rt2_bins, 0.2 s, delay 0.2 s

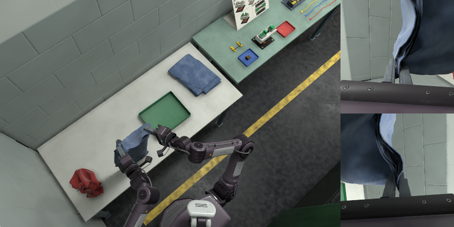R 535 -76 894, 87 32 -37, 38 1 92, 7. L 535 87 890, 92 -8 -39, -39 0 -92, 7. Base. Camera 141 118 2206, 27 -23 -93, -63 -78 1

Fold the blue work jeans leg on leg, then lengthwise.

0 129 128 139 128 125 129 243 130 128 140 128 125 128 243 128 128 128
